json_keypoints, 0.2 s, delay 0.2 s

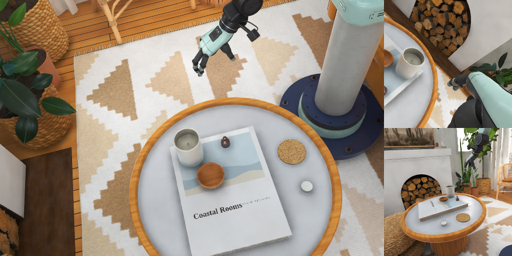R 539 92 686, 1 -3 -100, 99 17 0, 96, tips 15 -12 123, 24 105 124, 6 106 125, -10 40 66, -22 39 60. Camera 661 868 1581, 0 -53 -85, -97 21 -13
{"arm": {"points": [538.4, 95.4, 805.8, 482.2, 82.1, 685.7, 596.5, 101.7, 686.1], "thumb": [15.0, -12.3, 123.0], "index": [23.7, 105.4, 124.3], "middle": [6.0, 106.3, 125.3], "ring": [-10.2, 39.9, 65.9], "little": [-21.7, 39.0, 60.2]}}

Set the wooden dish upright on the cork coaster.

{"arm": {"points": [566.4, 197.0, 785.3, 514.6, 171.6, 665.1, 624.5, 208.7, 665.9], "thumb": [14.9, -12.0, 123.1], "middle": [5.4, 106.3, 125.3], "ring": [-10.2, 40.0, 65.8], "little": [-21.4, 38.9, 60.4]}}
